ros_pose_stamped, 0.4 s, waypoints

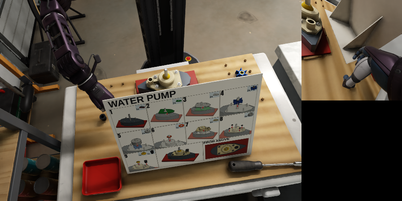R 465 -426 92, -3 5 -100, 92 40 0, 36, tips 13 6 97, 13 72 97, 5 37 63, -8 34 55, -18 33 50. Base. Camera 846 -351 737, -46 8 -88, 37 92 -11
pose: {position: {x: 0.4651, y: -0.4256, z: 0.0924}, orientation: {x: -0.549, y: -0.835, z: -0.014, w: 0.025}}
gripper: {position: 0.0362}
thumb: {thumb_x: 0.0130, thumb_y: 0.0056, thumb_z: 0.0970}
index: {index_x: 0.0128, index_y: 0.0723, index_z: 0.0967}
middle: {middle_x: 0.0050, middle_y: 0.0366, middle_z: 0.0627}
ring: {ring_x: -0.0081, ring_y: 0.0341, ring_z: 0.0555}
little: {little_x: -0.0179, little_y: 0.0332, little_z: 0.0495}
base: {forward: 0.0000, left: 0.0000, turn_left: 0.000}

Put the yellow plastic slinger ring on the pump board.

pose: {position: {x: 0.4575, y: -0.3300, z: 0.1226}, orientation: {x: -0.523, y: -0.848, z: -0.043, w: 0.073}}
gripper: {position: 0.0209}
thumb: {thumb_x: 0.0133, thumb_y: 0.0126, thumb_z: 0.0904}
index: {index_x: 0.0133, index_y: 0.0651, index_z: 0.0915}
middle: {middle_x: 0.0050, middle_y: 0.0366, middle_z: 0.0617}
ring: {ring_x: -0.0081, ring_y: 0.0331, ring_z: 0.0555}
little: {little_x: -0.0179, little_y: 0.0332, little_z: 0.0505}
base: {forward: 0.0000, left: 0.0001, turn_left: 0.000}
